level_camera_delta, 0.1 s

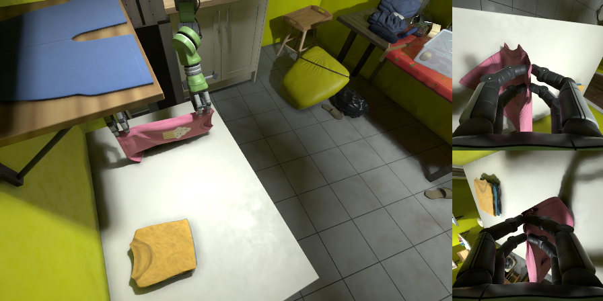R -358 595 466, 25 82 -52, -36 57 74, 1, tips 18 -11 145, 18 6 142, -18 7 143, -18 -8 144. L -79 622 592, 18 91 -37, 39 -41 -82, 0, tips 18 9 144, 18 -8 143, -18 -8 143, -18 8 143. Base. Camera 792, 2 84 55, 100 -2 0

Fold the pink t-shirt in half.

R501491503496500499499t500526484i500468479m500468479r500535475 L501500502499500500499t500475486i500532478m500533479r500466478 B500500500
